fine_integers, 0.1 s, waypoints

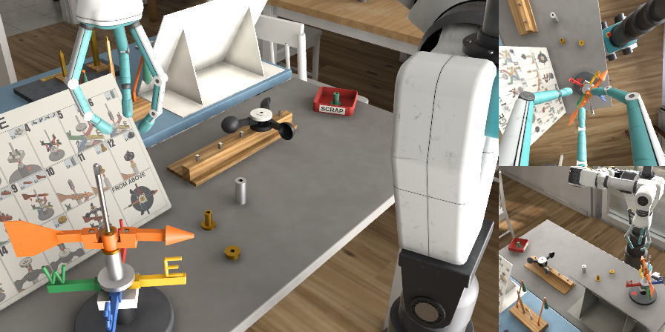R 438 149 1089, 0 1 -100, -61 79 0, 43, tips 0 -29 199, 24 13 199, -23 13 199. Base. Camera -72 625 1462, 45 -70 -55, -84 -54 0
43757,14868,108943,-10191,29676,65,4271,0,-2896,19908,2380,1349,19886,-2341,1336,19874,0,0,0

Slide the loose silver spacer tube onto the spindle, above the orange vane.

44155,6816,103943,-10218,29696,-113,4630,0,-2938,19992,2508,1478,19990,-2569,1536,19925,89,-78,4
